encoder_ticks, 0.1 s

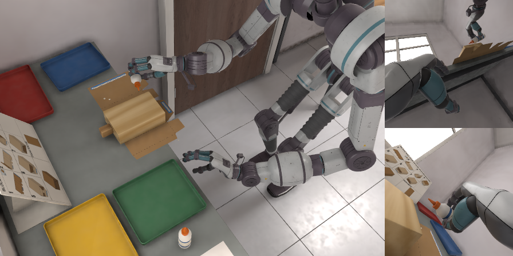R joints 28 25 -13 127 -46 -56 44, 704 -318 923, 69 -47 -55, 60 -5 80, 36, tips 22 31 153, 30 87 154, 6 87 154. L joints 21 20 -25 94 4 29 11, 637 37 678, 80 -48 -34, -30 17 -94, 101, tips 22 3 153, 30 -118 155, 6 -119 154. Torso joints 424. Base. Camera 1064 711 2030, -31 -50 -81, -87 49 3
2364,2331,1895,3488,1530,1417,2549,36,22,31,153,30,87,154,6,87,154,2284,2271,1762,3113,2090,2377,2176,101,22,3,153,30,-118,155,6,-119,154,424,0,0,2048

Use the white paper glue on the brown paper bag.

2387,2315,1971,3461,1656,1420,2613,21,23,46,149,29,76,152,6,83,153,2284,2271,1762,3113,2090,2377,2176,100,22,2,153,30,-118,155,6,-119,154,424,0,0,2048
